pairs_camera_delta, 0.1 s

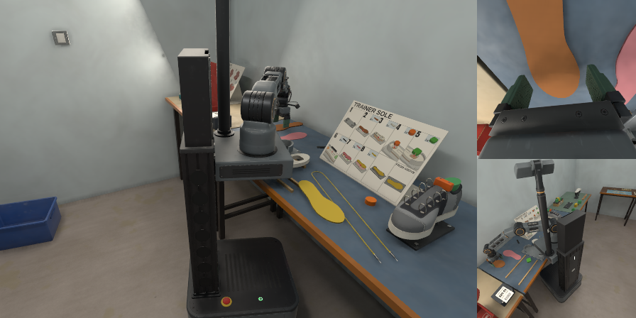R 253 -218 1673, -1 89 45, 47 40 -78, 94. Base. Camera 599, 1 -89 -45

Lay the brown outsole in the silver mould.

position x=-2 y=+0 z=+1 rotation rx=+0.0 ry=+0.0 rz=+0.0 | base forward=+0 left=+0 turn_left=+0.0
